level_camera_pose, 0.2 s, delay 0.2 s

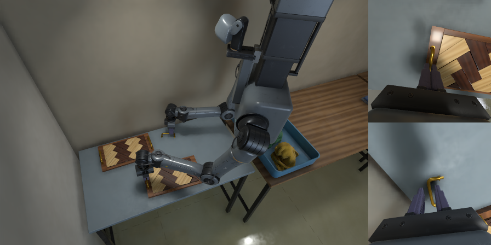R -44 1268 1035, 0 100 0, 3 0 -100, 28. L -178 1234 651, 0 100 0, 95 0 30, 6. Camera 1305, 3 75 66, 100 -4 0
R489817509500600500503500400028 L455808413500600500595500530006

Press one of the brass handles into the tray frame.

L455809413500600500595500530000
